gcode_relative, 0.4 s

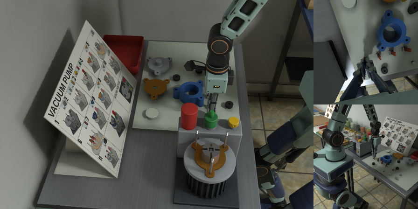R 380 -87 52, 0 0 -100, -18 -98 0, 3. Base. Camera 602 641 873, -4 -68 -73, -100 9 -2

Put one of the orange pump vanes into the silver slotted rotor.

G91 G1 X1.6 Y-0.2 Z9.0 A0.3 B-0.4 C0.0 S0.4
